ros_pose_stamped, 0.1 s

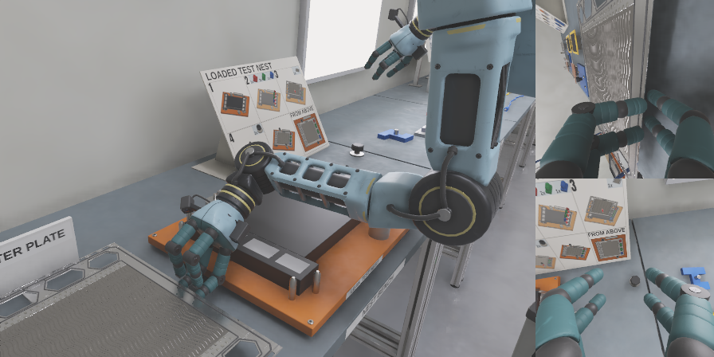R 520 -239 273, 64 7 -76, 10 -99 0, 50, tips 19 -33 131, 19 33 131, -19 33 131, -19 -33 131. L 270 483 58, -22 80 -56, 14 -54 -83, 4, tips 19 34 131, 19 14 109, -19 14 109, -19 34 131. Base. Camera -183 688 449, 71 -57 -41, -61 -79 4
right_pose: {position: {x: 0.5199, y: -0.2385, z: 0.2726}, orientation: {x: -0.938, y: -0.048, z: -0.343, w: 0.017}}
right_gripper: {position: 0.0498}
right_thumb: {thumb_x: 0.0186, thumb_y: -0.0331, thumb_z: 0.1312}
right_index: {index_x: 0.0186, index_y: 0.0329, index_z: 0.1314}
right_middle: {middle_x: -0.0186, middle_y: 0.0329, middle_z: 0.1309}
right_ring: {ring_x: -0.0186, ring_y: -0.0330, ring_z: 0.1309}
left_pose: {position: {x: 0.2697, y: 0.4832, z: 0.0582}, orientation: {x: -0.875, y: -0.115, z: 0.062, w: 0.465}}
left_gripper: {position: 0.0038}
left_thumb: {thumb_x: 0.0186, thumb_y: 0.0340, thumb_z: 0.1309}
left_index: {index_x: 0.0186, index_y: 0.0140, index_z: 0.1092}
left_middle: {middle_x: -0.0186, middle_y: 0.0142, middle_z: 0.1094}
left_ring: {ring_x: -0.0186, ring_y: 0.0335, ring_z: 0.1308}
base: {forward: 0.0000, left: 0.0000, turn_left: 0.000}

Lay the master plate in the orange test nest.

right_pose: {position: {x: 0.5198, y: -0.2385, z: 0.2727}, orientation: {x: -0.938, y: -0.048, z: -0.343, w: 0.017}}
right_gripper: {position: 0.0500}
right_thumb: {thumb_x: 0.0186, thumb_y: -0.0328, thumb_z: 0.1311}
right_index: {index_x: 0.0186, index_y: 0.0329, index_z: 0.1313}
right_middle: {middle_x: -0.0186, middle_y: 0.0326, middle_z: 0.1309}
right_ring: {ring_x: -0.0186, ring_y: -0.0329, ring_z: 0.1309}
left_pose: {position: {x: 0.2686, y: 0.4876, z: 0.0582}, orientation: {x: -0.865, y: -0.114, z: 0.064, w: 0.485}}
left_gripper: {position: 0.0041}
left_thumb: {thumb_x: 0.0186, thumb_y: 0.0342, thumb_z: 0.1309}
left_index: {index_x: 0.0186, index_y: 0.0142, index_z: 0.1096}
left_middle: {middle_x: -0.0186, middle_y: 0.0139, middle_z: 0.1098}
left_ring: {ring_x: -0.0186, ring_y: 0.0338, ring_z: 0.1309}
base: {forward: 0.0002, left: -0.0001, turn_left: 0.000}
